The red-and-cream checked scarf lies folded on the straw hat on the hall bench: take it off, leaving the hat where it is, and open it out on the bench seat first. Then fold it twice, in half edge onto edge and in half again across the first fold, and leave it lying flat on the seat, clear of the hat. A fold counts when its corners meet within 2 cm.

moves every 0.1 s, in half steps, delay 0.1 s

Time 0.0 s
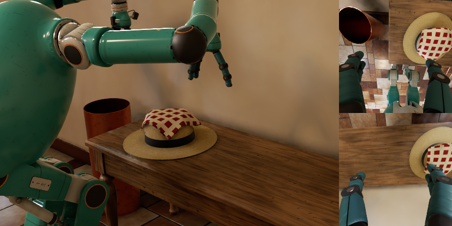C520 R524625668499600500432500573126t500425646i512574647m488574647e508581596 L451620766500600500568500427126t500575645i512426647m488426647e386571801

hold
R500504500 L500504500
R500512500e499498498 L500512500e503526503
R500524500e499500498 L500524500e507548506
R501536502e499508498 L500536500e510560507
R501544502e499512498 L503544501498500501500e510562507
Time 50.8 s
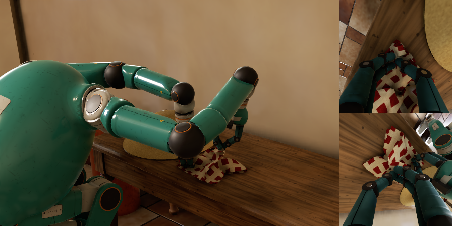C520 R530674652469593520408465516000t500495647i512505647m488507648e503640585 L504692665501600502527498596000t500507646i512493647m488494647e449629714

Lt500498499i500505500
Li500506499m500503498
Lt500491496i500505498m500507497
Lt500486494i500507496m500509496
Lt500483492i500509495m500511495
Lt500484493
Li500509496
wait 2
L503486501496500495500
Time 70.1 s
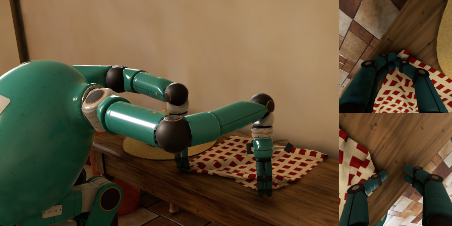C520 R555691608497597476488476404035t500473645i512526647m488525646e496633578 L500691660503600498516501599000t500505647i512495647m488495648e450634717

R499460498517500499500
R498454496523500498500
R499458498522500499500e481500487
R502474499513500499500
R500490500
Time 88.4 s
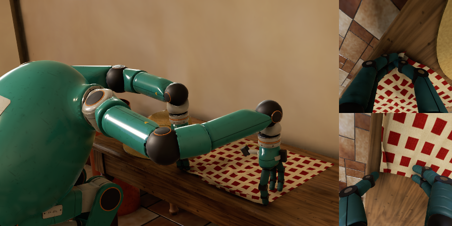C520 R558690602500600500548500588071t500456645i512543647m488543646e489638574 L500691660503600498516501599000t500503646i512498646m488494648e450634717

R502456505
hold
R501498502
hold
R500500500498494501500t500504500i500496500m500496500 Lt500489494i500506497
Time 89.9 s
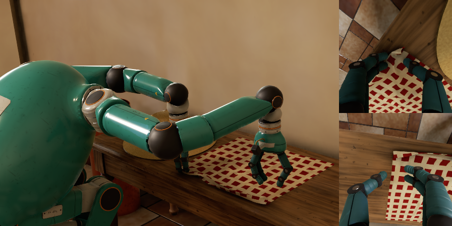C520 R558682603500600500415500553034t500475645i512525647m488525646e491635575 L500691660503600498516501599032t500525646i512476647m488476646e450634717

R500500500498392501500t500500501i500499500m500499500
R504500505500396500500t500503500i500497500m500497500 L500498500
R525500526500422500500t500499501i500500501m500500501 L499488498
R547500551500448500500 L497476499
R560498565500462500500 L497470499
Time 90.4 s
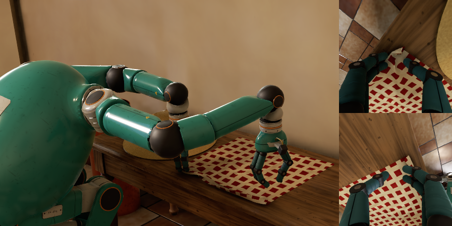C520 R562682607500600499408499460029t500477645i512523647m488523647e496633579 L500689660503600498516501599032t500525646i512476647m488476646e450632717

R560498565500464500500t500499500 L497468497
R560500565500464500500 L497468497
R555500561500466500500 L497472499
R534498537500478500500 L499484498
R513498514
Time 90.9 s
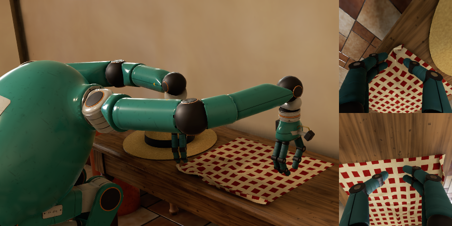C520 R576682622499600499425498434030t500476646i512523647m488523647e509626593 L499682660503600498516501599032t500525646i512476647m488476646e450629717

hold
L500500500
L503500503500502500500t500499500
R499504498 L518502521497514497500t500496499i500503499m500502500
R500506500 L534506537493528494500t500499500i500501500m500501500
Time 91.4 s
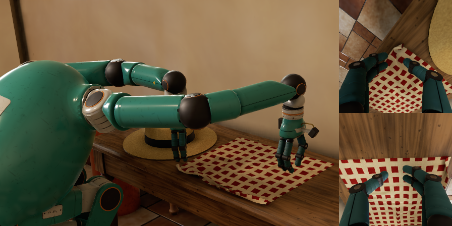C520 R578682624499600499427498432030t500476646i512523647m488523647e510625595 L500681659503600498516501599032t500525646i512476647m488476646e450628716

R500508500 L541508548493534494500
R500508500 L541508548493534494500
R500508500 L543506549492534492500
R501508502501500497500 L543506549492536492500
R500506500 L541506548493536494500
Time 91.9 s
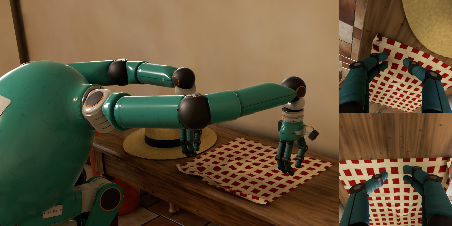C520 R578684624499600499427499432030t500476646i512523647m488523647e510625595 L510683671507599490544506590030t500524646i512477647m488477646e451631727

R500506500 L543508547493534494500
R501506502 L543508549492534492500
R500508500 L540506546492532492500
L524504529496520495500
L508502508499508498500
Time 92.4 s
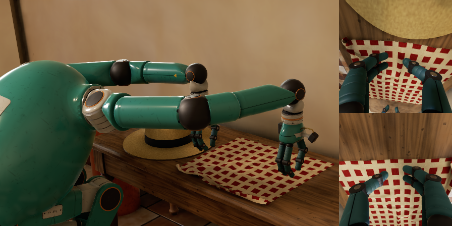C520 R578685624500600500427500432030t500476646i512523647m488523647e510625594 L521685684509598481570508571030t500524646i512477647m488477646e452633732

hold
hold
R501520502 L501516502
R503536503 L502532504
R503528503 L502526504
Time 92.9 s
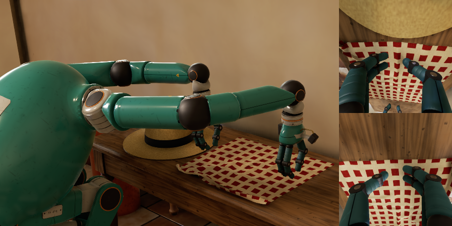C520 R578687624500600500427500432030t500476646i512523647m488523647e510625594 L522686685509598480573507568030t500524646i512477647m488477646e452634732

R501508502500500500500
L500500500
R500500500
R500502500 L500502500
R500508500 L500508500
R500516500 L500516500
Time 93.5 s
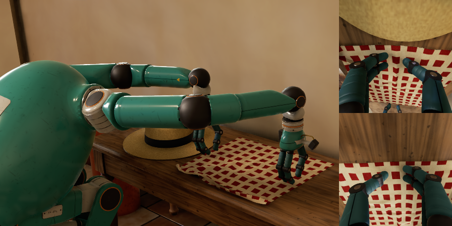C520 R578691625500600499427499432030t500476646i512523647m488523647e510625595 L522690686509598480573507568030t500524646i512477647m488477646e452636732

L500512500
R500504500
hold
hold
R500504500 L500504500
R500506500 L500506500
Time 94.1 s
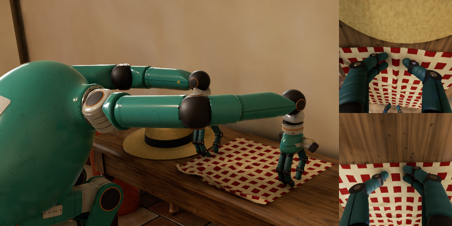C520 R578693625500600499427499432030t500476646i512523647m488523647e511625595 L522692686509598480573507568030t500524646i512477647m488477646e452637732

L500506500
hold
hold
Rt500505500i500494500m500495500 Lt500496500i500505500m500504500
hold
Rt500505500m500495500 Lt500495500i500505500m500504500
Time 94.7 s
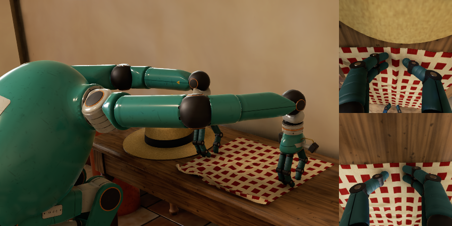C520 R578693625500600499427499432026t500478646i512521647m488521647e511625596 L523692686510598480573507568027t500523645i512479647m488478646e452637732

Rt500505500i500495500m500495500 Lt500495500i500505500m500504500
Rt500505500i500495500m500495500 Lt500495500i500505500m500504500
Rt500505500i500495500m500495500 Lt500495500i500505500m500504500
Rt500505500i500495500m500495500 Lt500495500i500505500m500504500
Rt500505500i500495500m500495500 Lt500495500i500505500m500504500
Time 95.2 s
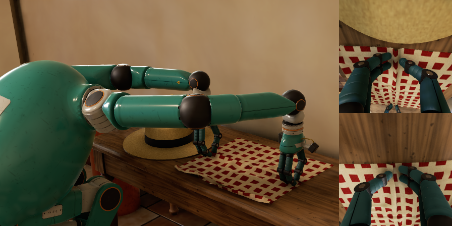C520 R578693625500600499427499432012t500485646i512514647m488514647e511625596 L522692685509598480573507568014t500516645i512484647m488484646e452637732

Rt500505500i500495500m500495500 Lt500495500i500505500m500504500
Rt500505500i500495500m500495500 Lt500495500i500505500m500504500
Rt500505500i500495500m500495500 L501506502502500499500t500495500i500505500m500504500
Rt500505500i500495500m500495500 Lt500495500i500505500m500504500
Rt500506500i500494500m500495500 Lt500495500i500505500m500504500
